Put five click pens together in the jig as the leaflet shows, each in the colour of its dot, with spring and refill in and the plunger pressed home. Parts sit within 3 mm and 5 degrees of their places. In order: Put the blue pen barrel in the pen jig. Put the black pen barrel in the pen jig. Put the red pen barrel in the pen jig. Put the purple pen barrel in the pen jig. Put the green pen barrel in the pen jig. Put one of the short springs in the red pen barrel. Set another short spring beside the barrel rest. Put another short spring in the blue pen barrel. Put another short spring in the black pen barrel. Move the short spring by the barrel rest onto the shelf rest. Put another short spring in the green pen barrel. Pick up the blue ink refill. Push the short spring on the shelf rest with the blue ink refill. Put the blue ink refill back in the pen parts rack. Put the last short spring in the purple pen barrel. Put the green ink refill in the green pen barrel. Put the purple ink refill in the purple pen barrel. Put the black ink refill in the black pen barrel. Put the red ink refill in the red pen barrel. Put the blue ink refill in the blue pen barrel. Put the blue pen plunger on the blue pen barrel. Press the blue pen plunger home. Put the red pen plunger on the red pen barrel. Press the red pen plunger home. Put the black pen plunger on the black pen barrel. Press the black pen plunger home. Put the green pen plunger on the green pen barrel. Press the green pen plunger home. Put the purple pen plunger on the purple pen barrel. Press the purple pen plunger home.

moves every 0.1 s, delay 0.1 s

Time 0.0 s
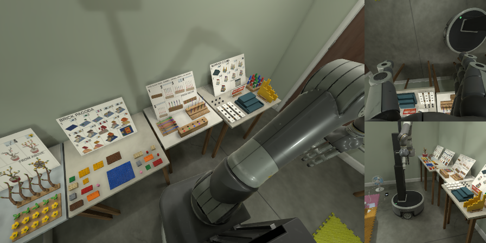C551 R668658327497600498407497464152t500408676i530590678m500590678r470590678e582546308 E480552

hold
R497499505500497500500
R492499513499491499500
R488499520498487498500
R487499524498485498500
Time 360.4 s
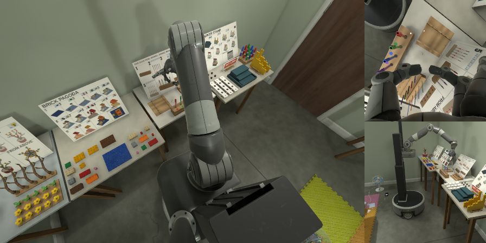C559 R479679433480597486410487541015t500480658i530624657m500518660r470625657e504562357 E475560

R496512498502482500500
R496518497502482500500
R496525497502483501500e489513505
R496534498501485501500e488519508
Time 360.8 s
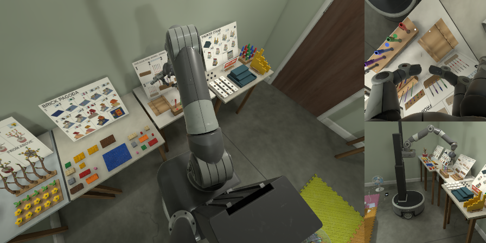C559 R477686431484597485402486515015t500480658i530624657m500518660r470625657e501566359 E475560

R497540499501487500500e488525510
R498542500501492500500e487526509
R500539500
R500533500501501500500
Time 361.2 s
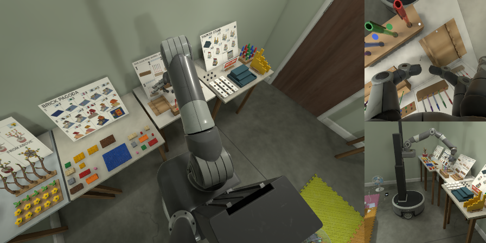C559 R477703431486597482401486499015t500480658i530624657m500518660r470625657e496576363 E475560

R500527501
R500521500500501500500
R500517499500501500500
R500510501
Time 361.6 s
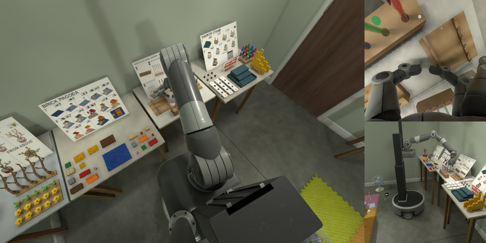C559 R476715431486597482401486500015t500480658i530624657m500518660r470625657e494585366 E475560

R500503500
hold
hold
hold
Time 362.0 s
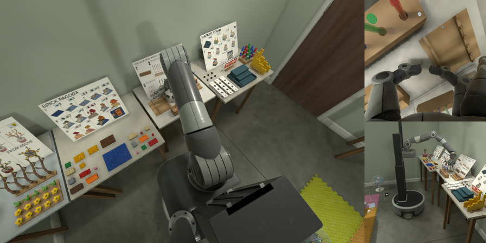C559 R476716431486598483401486501015t500480658i530624657m500518660r470625657e494586366 E475560

hold
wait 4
R503508499
R505515498
R504517498
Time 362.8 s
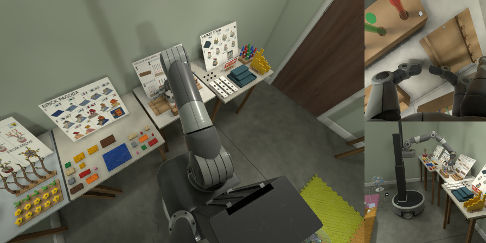C559 R477719431486598483401486500015t500480658i530624657m500518660r470625657e494587367 E475560

R501513499
R500510500
R501508501e503505503
R501508500e504504502
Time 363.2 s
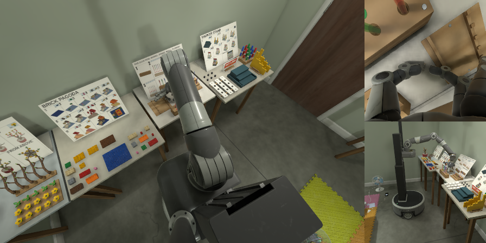C559 R478724431486598483401486500015t500480658i530624657m500518660r470625657e494591368 E475560

R501506500
R500503500
hold
hold
hold
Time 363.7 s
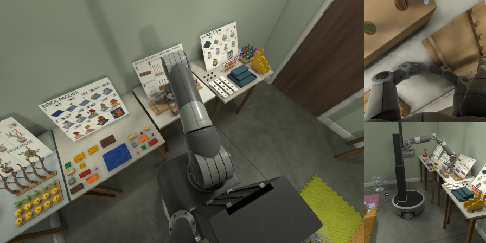C559 R478726430486598483401486501015t500480658i530624657m500518660r470625657e495593369 E475560

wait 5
R500501499
R499502499
R499502499
R500502500
hold
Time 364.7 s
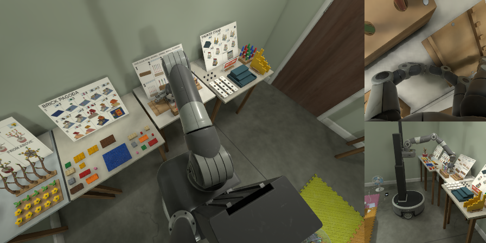C559 R478727430486598483401486501015t500480657i530624657m500518660r470625657e494593369 E475560

hold
Rt500504501m500496500
Rm500495500
Rt500504501m500495500
Rt500504501m500495500
Rt500503500m500495500
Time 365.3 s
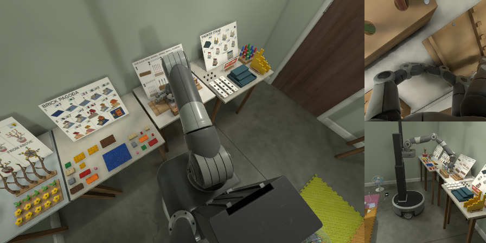C559 R478727430486598483401486501007t500483658i530624657m500514660r470625657e494593369 E475560

Rt500503500m500495500
Rt500504500m500495500
hold
Rt500504501
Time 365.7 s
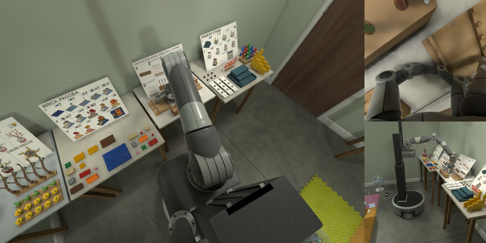C559 R478727430486598483401486501000t500487657i530624657m500509660r470625657e494593369 E475560

Rt500499500m500498499
Rt500501499i500497503m500495497r500498502
Rt500501498i500493506m500494496r500493506
Rt500503499i500493506m500493497r500491508
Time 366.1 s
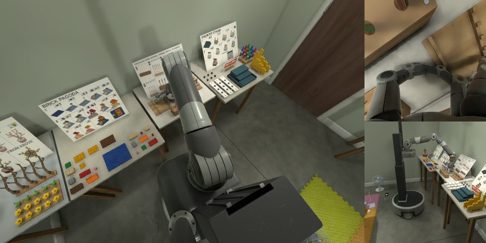C559 R478727430486598483401486501000t500488658i530624658m500508661r470624657e494593369 E475560

Ri500492506r500491507
Ri500492506m500494497r500493505
Ri500492506r500495503
Ri500492505m500494496
